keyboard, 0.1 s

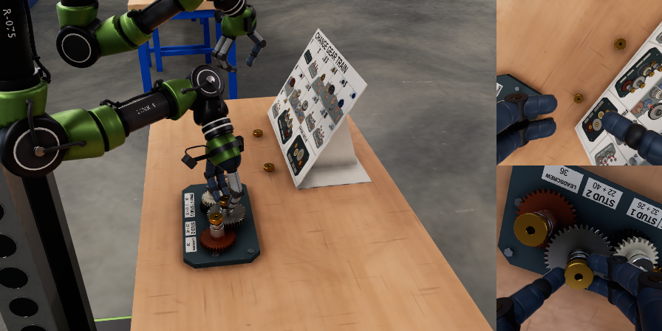R -60 612 842, 1 100 0, -56 0 83, 19, tips 0 -21 145, 12 16 146, -12 15 146. L -29 447 1157, 0 100 0, 80 0 61, 38, tips 0 28 130, 12 -27 130, -12 -27 131. Base. Camera 698, -1 53 85, 100 2 0

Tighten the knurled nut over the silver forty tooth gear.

R> e5 x15 L> x1
